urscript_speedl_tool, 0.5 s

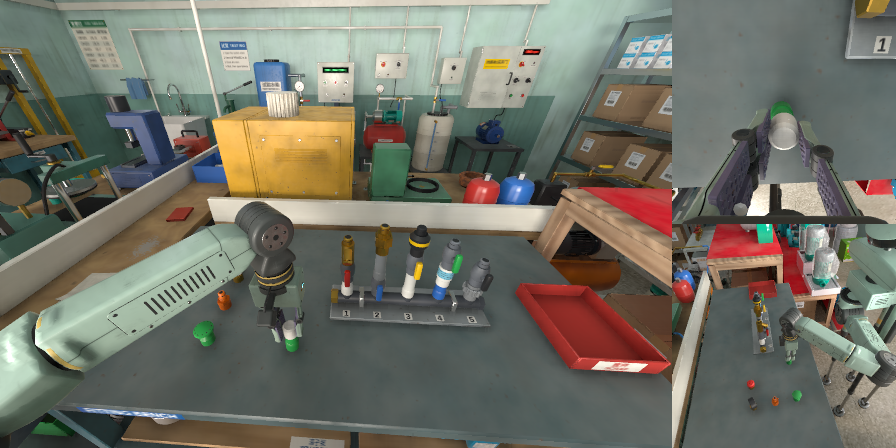R -96 451 309, 5 100 0, 100 -5 -6, 27. Base. Camera 519, 0 54 84, 100 0 0

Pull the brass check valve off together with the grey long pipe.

speedl(in_tool([0.000, 0.000, 0.000, 0.00, 0.00, 0.00]), a=5)
rq_move(148)
set_base([0.000, 0.000, 0.000])
